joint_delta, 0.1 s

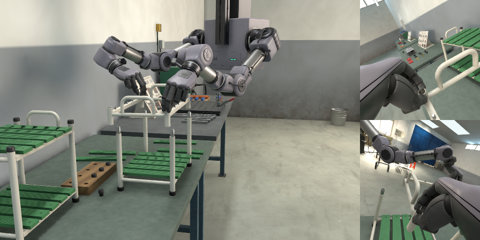R joints 68 -9 43 57 -111 -59, 609 -8 333, -29 27 -92, -6 95 30, 9, tips 15 35 124, 22 59 125, 5 59 125, -12 43 56, -28 40 51. L joints 54 6 65 -3 -70 27, 761 339 336, 27 -15 -95, -88 -45 -18, 9, tips 15 -36 123, 22 -61 126, 5 -58 125, -12 -43 56, -28 -40 51. Torso joints 542. Base. Camera 1548 1239 556, -67 -71 -21, -73 68 0

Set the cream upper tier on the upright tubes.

R510500483501508495491t507538480i498479490m500482490r500500500l500500500 L505500494500503501491t508465481i498526487m500517491r500500500l500500500 B473471504
